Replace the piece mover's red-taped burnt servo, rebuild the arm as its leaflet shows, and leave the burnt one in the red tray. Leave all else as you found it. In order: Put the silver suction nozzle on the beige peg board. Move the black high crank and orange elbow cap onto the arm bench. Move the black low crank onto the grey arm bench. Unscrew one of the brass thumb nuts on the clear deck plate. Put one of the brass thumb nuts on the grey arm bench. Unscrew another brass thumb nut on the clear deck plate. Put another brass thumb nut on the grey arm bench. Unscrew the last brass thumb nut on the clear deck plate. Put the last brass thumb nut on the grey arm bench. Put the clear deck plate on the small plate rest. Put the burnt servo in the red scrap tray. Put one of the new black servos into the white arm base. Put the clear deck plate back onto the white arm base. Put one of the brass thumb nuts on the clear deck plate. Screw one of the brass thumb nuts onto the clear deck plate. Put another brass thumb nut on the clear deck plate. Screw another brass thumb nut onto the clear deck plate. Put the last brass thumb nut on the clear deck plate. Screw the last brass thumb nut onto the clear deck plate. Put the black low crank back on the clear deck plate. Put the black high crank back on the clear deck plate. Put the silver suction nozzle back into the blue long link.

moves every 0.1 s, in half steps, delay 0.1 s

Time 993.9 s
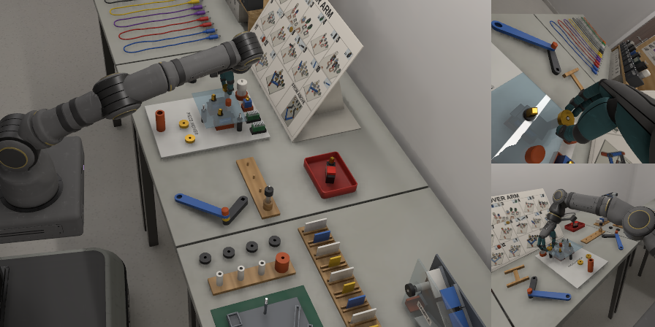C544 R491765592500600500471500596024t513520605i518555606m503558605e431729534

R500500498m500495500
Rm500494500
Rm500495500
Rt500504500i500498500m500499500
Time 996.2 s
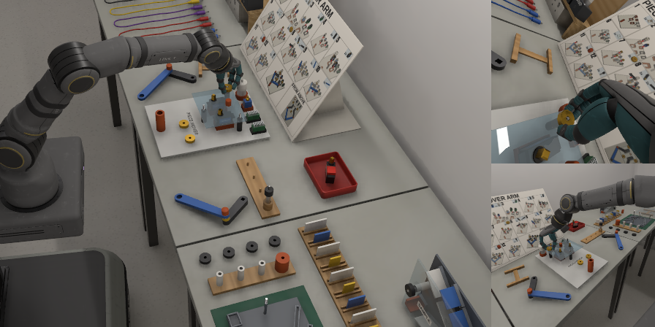C544 R491766591500600500563500577018t512521604i518553605m503551605e412706529

R502498500500572498500
R502496500500572498500
R502496500500570498500t504517495m500496499
R502496500500570498500
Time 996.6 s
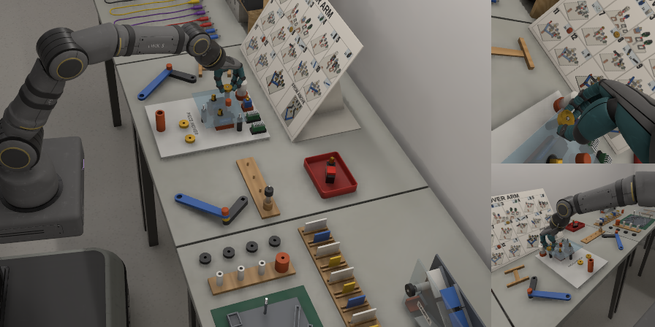C544 R491766591500600500589500545018t512521604i518553605m503551604e404702537

R502498500500570498500
R502498500500572498500
R502498500500572498500
R502498500500572498500
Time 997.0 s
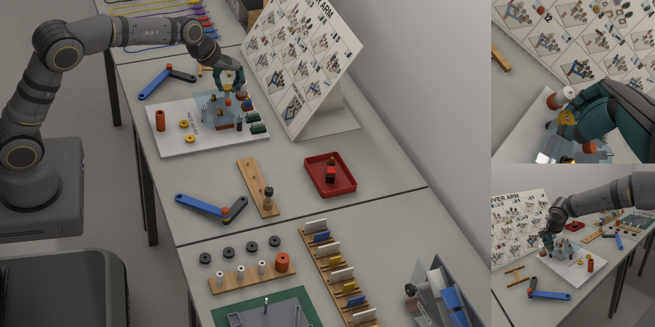C544 R491766591500600500599500515018t512521604i518553605m503551605e403702542

R502498500500572498500
R502498500500572498500
R502498500500572500500
R502498500500570500500
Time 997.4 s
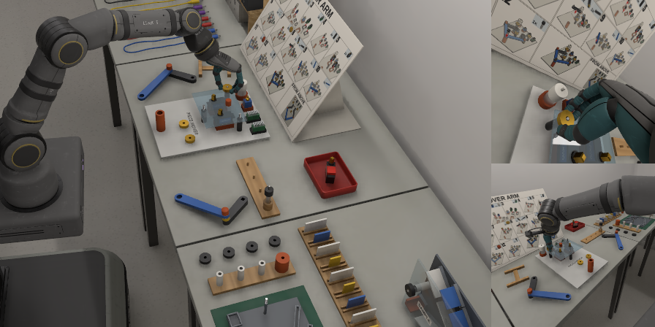C544 R491765591500600500597500477018t512521604i518553605m503551605e403704548

R502498500500570500500
R502498500500568498500
R502498500500566498500
R502498500500554498500
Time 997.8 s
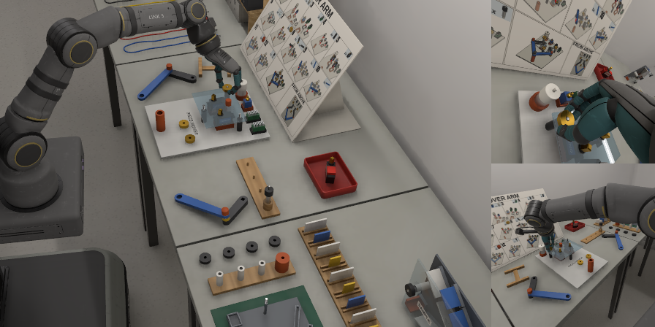C544 R491765591500600500583501444018t512521604i518552605m503551605e407710555

R504498500500536500500
hold
hold
hold
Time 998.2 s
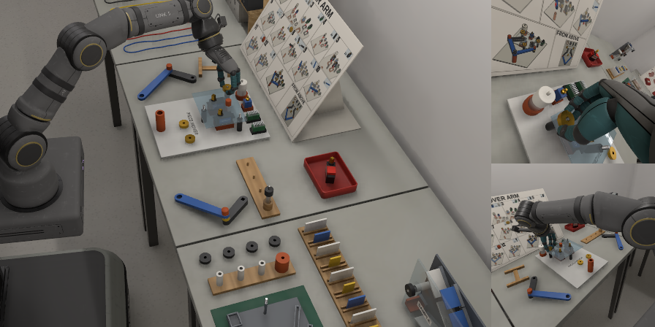C544 R491765591500600500568500426019t511521604i518552605m503551605e410715559

Rt506518495m501497499
hold
R502500498
hold
